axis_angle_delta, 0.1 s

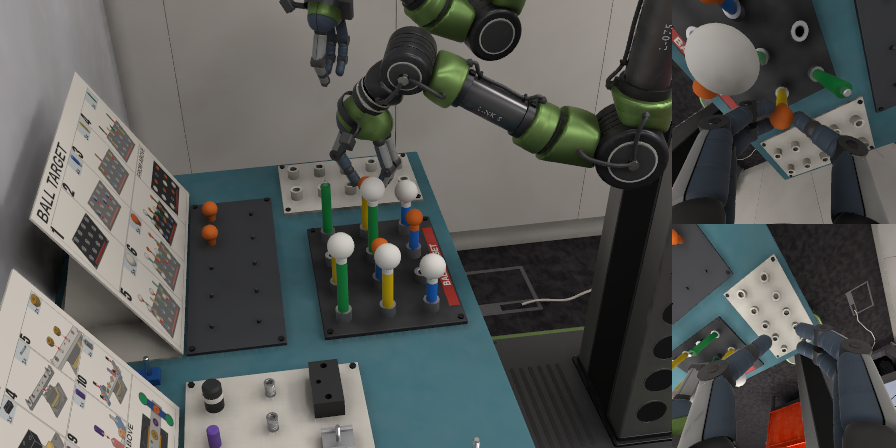R 497 -113 206, 0 0 -100, -45 -89 0, 26, tips 0 -22 146, 12 21 147, -12 21 147. L 466 97 110, 1 0 -100, 83 -56 1, 17, tips 0 17 144, 12 -17 145, -12 -17 146. Base. Camera 616 1215 843, -7 -81 -59, -99 12 -4

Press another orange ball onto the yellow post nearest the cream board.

right position: 0.1 0.0 0.0; rotation: -0.93 0.38 0.00 0.1; thumb: 0.0 0.0 0.0; index: 0.0 0.0 0.0; middle: 0.0 0.0 0.0
left position: -0.2 0.0 -0.4; rotation: 0.19 0.98 -0.05 0.5; gripper: 1.4; thumb: 0.0 0.1 0.0; index: 0.0 -0.1 0.0; middle: 0.0 -0.1 0.0
base: 0.0 0.0 0.0
